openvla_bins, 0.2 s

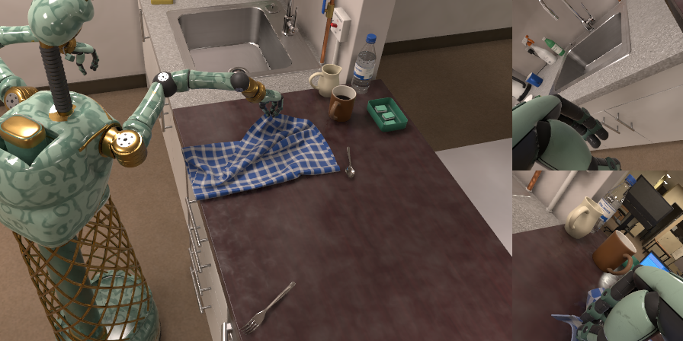R 51 -182 1716, 6 62 79, 94 -30 16, 0, tips 13 25 104, 18 37 104, 3 37 105. L -539 -326 1764, -6 69 72, -62 54 -57, 22, tips 13 -22 105, 18 -57 106, 4 -57 106. Camera 1173, 5 -69 -72

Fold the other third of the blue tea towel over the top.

137 128 111 139 135 123 0 128 128 128 128 128 128 128 128 128 128 128 128 128 128 128 71 128 128 128 128 128 128 128 128 128
